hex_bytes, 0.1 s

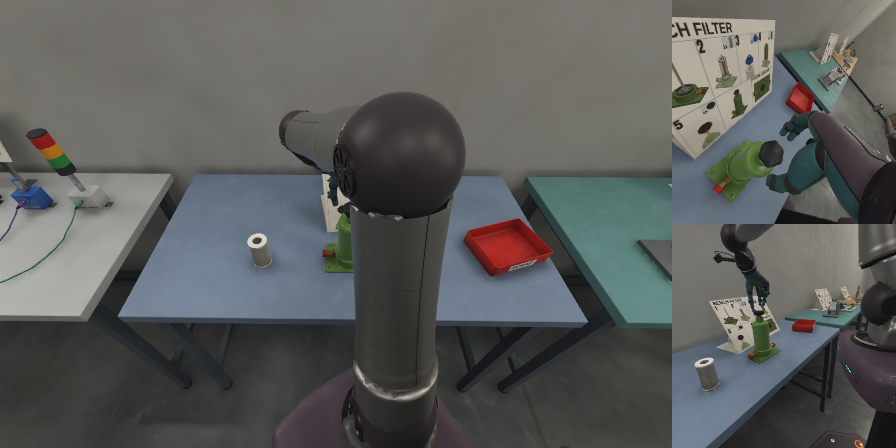R 37 488 544, 0 100 0, 95 0 31, 63, tips 15 8 124, 24 86 126, 6 86 125, -10 40 66, -22 40 60. Base. Camera 742, 0 73 68, 100 0 0

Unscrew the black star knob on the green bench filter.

7FA7FC7FB8038078A954A800800800800800800800800800800800800800800800800800800
